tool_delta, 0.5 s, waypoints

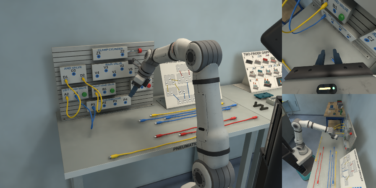R -45 437 1113, -46 87 16, 30 -2 95, 27. Base. Camera 606, 0 37 93, 100 0 0

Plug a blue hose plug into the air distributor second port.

R346534494534496440500 B500500500
